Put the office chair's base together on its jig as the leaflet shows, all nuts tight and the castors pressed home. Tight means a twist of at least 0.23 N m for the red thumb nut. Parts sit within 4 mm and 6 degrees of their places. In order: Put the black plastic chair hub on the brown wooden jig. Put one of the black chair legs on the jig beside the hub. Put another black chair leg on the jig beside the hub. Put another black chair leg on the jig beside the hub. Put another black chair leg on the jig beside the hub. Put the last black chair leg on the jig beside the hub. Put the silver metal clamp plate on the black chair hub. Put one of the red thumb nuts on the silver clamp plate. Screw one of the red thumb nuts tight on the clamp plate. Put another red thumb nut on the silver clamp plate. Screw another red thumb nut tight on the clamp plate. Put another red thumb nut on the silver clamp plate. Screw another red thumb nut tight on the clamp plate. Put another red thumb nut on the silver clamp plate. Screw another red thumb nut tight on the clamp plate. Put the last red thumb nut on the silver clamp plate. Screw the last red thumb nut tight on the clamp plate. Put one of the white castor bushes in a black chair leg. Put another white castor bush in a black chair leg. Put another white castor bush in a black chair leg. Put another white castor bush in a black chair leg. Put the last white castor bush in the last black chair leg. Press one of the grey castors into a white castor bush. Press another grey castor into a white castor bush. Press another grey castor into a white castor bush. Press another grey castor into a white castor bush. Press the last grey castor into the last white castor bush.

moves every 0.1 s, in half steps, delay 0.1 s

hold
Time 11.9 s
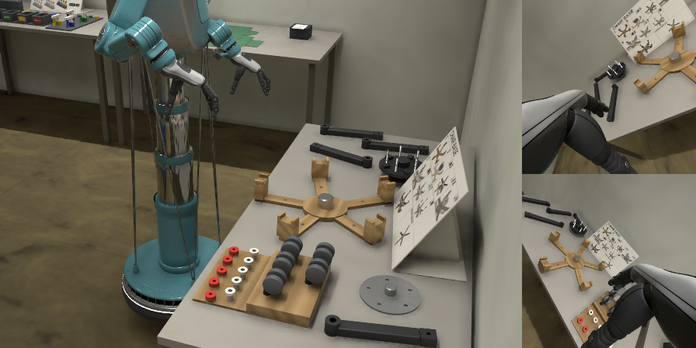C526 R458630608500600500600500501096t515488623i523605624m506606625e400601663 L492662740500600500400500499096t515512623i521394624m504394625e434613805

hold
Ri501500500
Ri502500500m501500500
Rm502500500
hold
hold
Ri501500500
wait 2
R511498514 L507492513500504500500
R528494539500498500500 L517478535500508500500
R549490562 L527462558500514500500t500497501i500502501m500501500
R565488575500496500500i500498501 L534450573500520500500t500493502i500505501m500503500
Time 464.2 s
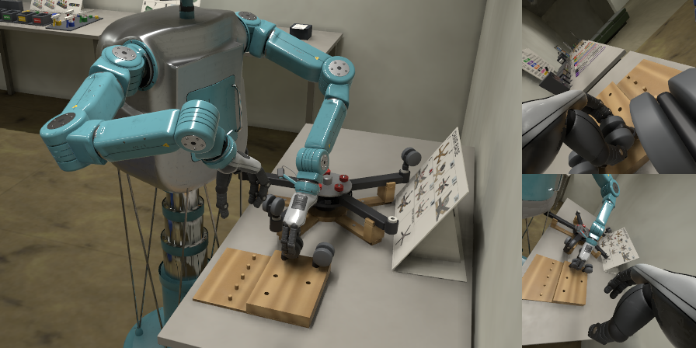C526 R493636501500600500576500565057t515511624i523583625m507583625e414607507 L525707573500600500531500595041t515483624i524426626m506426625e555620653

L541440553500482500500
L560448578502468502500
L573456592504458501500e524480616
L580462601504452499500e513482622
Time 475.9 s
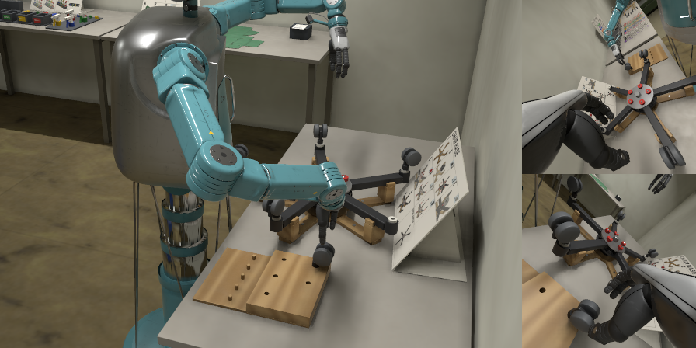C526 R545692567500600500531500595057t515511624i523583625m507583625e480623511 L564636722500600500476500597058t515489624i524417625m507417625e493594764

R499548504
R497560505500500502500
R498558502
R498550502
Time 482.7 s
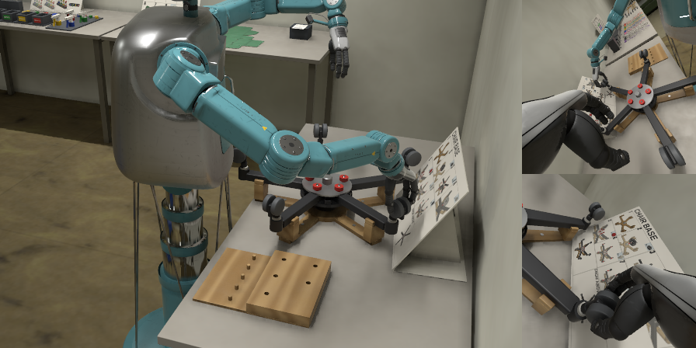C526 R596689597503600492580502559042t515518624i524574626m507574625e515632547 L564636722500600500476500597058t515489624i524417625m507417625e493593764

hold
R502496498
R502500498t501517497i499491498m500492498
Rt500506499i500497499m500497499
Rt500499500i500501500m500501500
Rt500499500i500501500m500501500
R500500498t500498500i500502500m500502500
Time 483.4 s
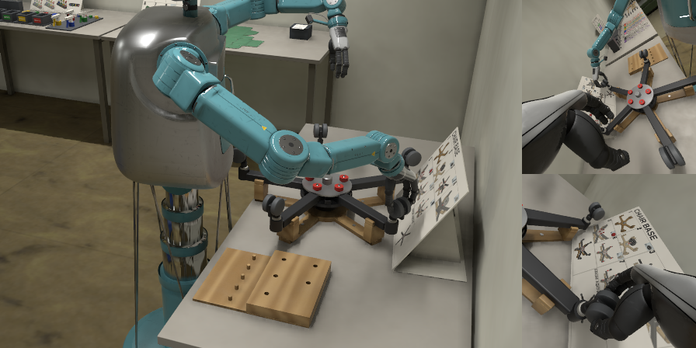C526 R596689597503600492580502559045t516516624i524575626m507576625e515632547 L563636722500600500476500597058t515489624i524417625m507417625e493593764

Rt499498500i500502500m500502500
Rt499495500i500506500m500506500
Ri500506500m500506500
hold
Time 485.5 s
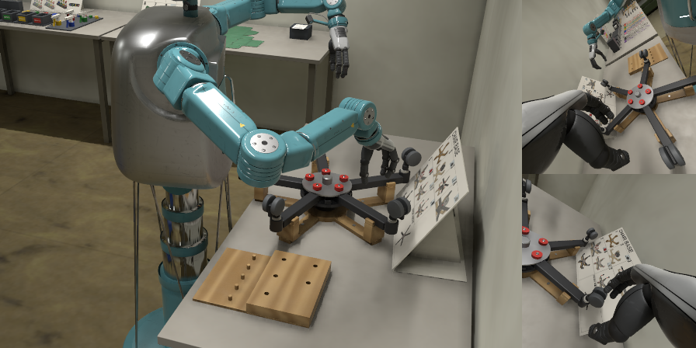C526 R576662586500600500581500559057t515511624i524583626m507583625e503622524 L563636722500600500476500597058t515489624i524417625m507417625e493593764

hold
R500500500
hold
hold
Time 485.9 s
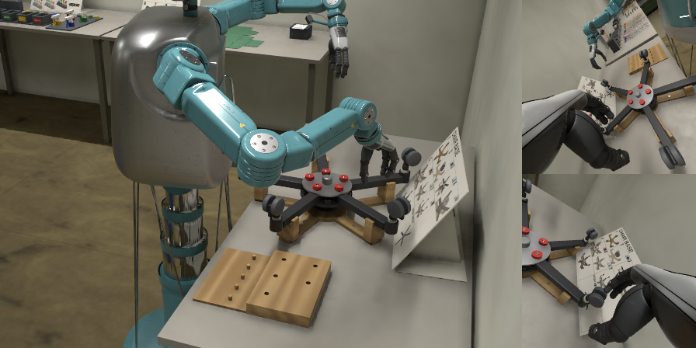C526 R576662586500600500581500559057t515511624i524583626m507583625e503622524 L563636722500600500476500597058t515489624i524417625m507417625e493593764

hold
hold
hold
hold
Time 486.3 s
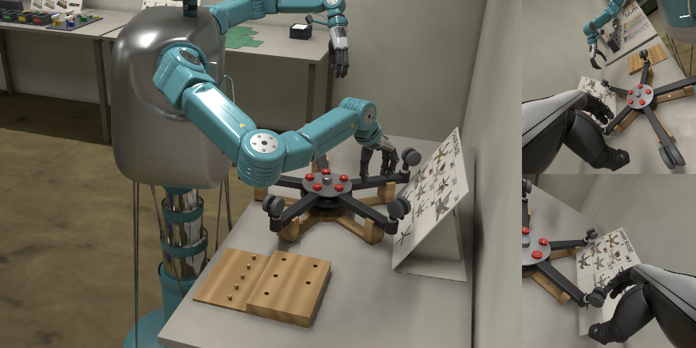C526 R576662586500600500581500559057t515511624i524583626m507583625e503622524 L563636722500600500476500597058t515489624i524417625m507417625e493593764

done
